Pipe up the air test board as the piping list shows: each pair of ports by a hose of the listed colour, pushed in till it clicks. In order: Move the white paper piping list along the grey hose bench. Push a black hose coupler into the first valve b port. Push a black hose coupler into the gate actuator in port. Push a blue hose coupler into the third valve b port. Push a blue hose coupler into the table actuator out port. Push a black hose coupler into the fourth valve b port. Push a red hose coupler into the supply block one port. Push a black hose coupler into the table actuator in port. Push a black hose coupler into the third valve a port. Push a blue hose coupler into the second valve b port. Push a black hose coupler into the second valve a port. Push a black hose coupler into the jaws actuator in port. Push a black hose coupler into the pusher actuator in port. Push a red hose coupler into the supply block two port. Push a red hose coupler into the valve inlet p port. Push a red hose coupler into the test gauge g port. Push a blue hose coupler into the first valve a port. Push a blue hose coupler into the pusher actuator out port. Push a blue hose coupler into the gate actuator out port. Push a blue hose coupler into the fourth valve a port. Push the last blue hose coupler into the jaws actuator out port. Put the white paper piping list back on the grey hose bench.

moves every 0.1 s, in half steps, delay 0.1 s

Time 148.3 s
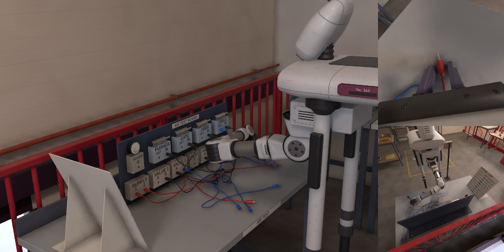C517 R603706749564576508513500401028e527652662

hold
hold
hold
hold
R495478497500496500500
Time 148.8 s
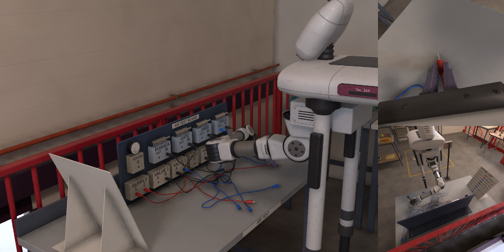C517 R603706749564576508513500401012e527652662

R488452492500490500500
R468438485500472500500
R448438477500454500500
R435442473500444500500
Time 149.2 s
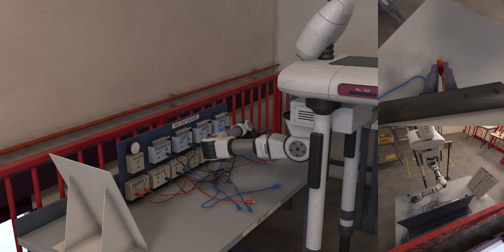C517 R598697747562577518528500404012e522648658

R429452472500440500500
R426462472500436500500
R427470469499436498500
R427476469499436498500
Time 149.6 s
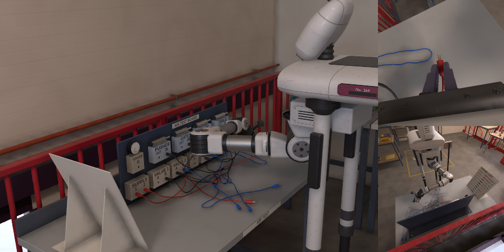C517 R582687740547577544568501427012e511635638

R427480469500434500500e484448428
R427484469500432500500
R425488470499432498500
R422490470499434498500
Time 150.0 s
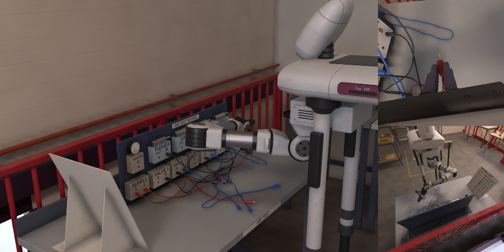C517 R566683733521576561595500468012e508624623

R419494470500434500500
R417498469500432500500
R415502471498432501500
R410510474498434501500
